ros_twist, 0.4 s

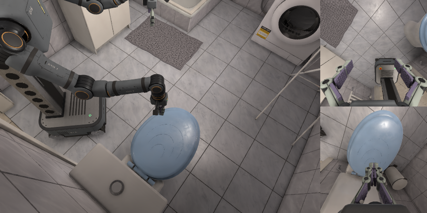R 639 -353 713, 13 -15 -98, 94 -30 18, 0. L 641 217 828, 0 0 -100, 0 -100 0, 106. Camera 523 -778 1646, 11 44 -89, 99 -13 6

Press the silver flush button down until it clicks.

right_twist: {linear: {x: -0.084, y: -0.167, z: 0.094}, angular: {x: 0.04, y: 0.16, z: 0.23}}
right_gripper: {position: 0.000}
left_twist: {linear: {x: 0.000, y: 0.000, z: 0.000}, angular: {x: 0.00, y: 0.00, z: 0.00}}
left_gripper: {position: 0.106}
